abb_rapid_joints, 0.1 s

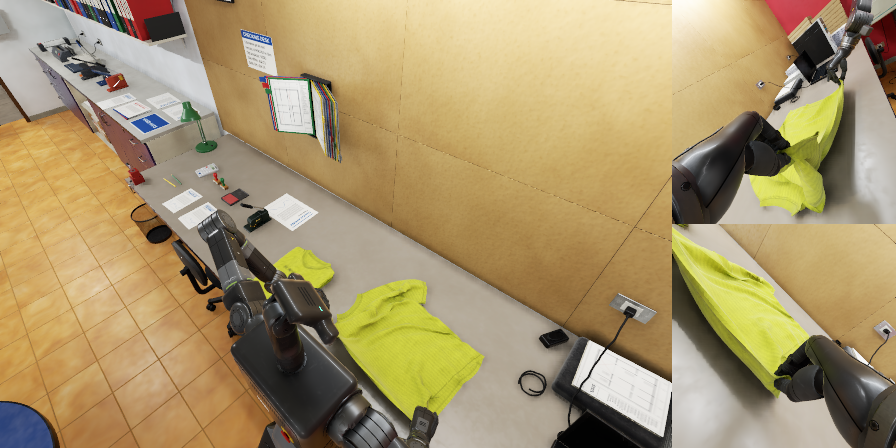R joints -2 71 -63 129 -37 -41 91, 260 -223 73, 25 9 -96, 91 32 27, 0, tips 16 40 124, 21 51 126, 5 47 126, -12 46 122, -28 88 110. L joints -39 114 -20 129 61 30 -1, 269 241 205, 22 -37 -90, -46 78 -43, 0, tips 11 -43 124, 21 -49 125, 3 -52 126, -12 -47 122, -27 -49 109. Torso joints 382. Base. Camera -173 -370 1359, 49 55 -68, 71 -70 -6
T_ROB_R: MoveAbsJ [-2.2,70.6,-62.8,128.8,-36.9,-41.4,90.6], vmax, fine, tool0;
T_ROB_R: g_MoveTo 0.0;
T_ROB_R: Set_thumb [15.6,39.8,124.4];
T_ROB_R: Set_index [21.4,50.9,125.8];
T_ROB_R: Set_middle [4.6,47.3,125.7];
T_ROB_R: Set_ring [-12.4,46.4,121.8];
T_ROB_R: Set_little [-27.9,87.7,109.7];
T_ROB_L: MoveAbsJ [-39.0,113.7,-19.9,128.6,61.0,30.1,-1.2], vmax, fine, tool0;
T_ROB_L: g_MoveTo 0.0;
T_ROB_L: Set_thumb [11.3,-43.0,123.6];
T_ROB_L: Set_index [21.4,-49.1,125.2];
T_ROB_L: Set_middle [2.7,-51.5,126.4];
T_ROB_L: Set_ring [-12.3,-47.1,121.9];
T_ROB_L: Set_little [-27.0,-49.2,109.4];
Set_torso [382.0];
Set_base [0.0,0.0,0.0];

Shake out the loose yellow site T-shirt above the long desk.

T_ROB_R: MoveAbsJ [2.6,69.8,-64.0,129.2,-25.3,-43.4,83.4], vmax, fine, tool0;
T_ROB_R: Set_thumb [20.5,79.0,101.7];
T_ROB_R: Set_index [18.4,25.5,112.7];
T_ROB_R: Set_middle [5.2,35.9,118.7];
T_ROB_R: Set_ring [-12.4,46.6,121.9];
T_ROB_R: Set_little [-27.7,88.7,109.7];
T_ROB_L: MoveAbsJ [-34.5,109.0,-16.7,131.9,73.0,15.5,-8.8], vmax, fine, tool0;
T_ROB_L: Set_thumb [20.8,-81.4,100.7];
T_ROB_L: Set_index [18.3,-25.9,113.1];
T_ROB_L: Set_middle [5.2,-37.3,118.7];
T_ROB_L: Set_ring [-12.3,-47.3,121.8];
Set_base [0.1,-0.1,0.0];
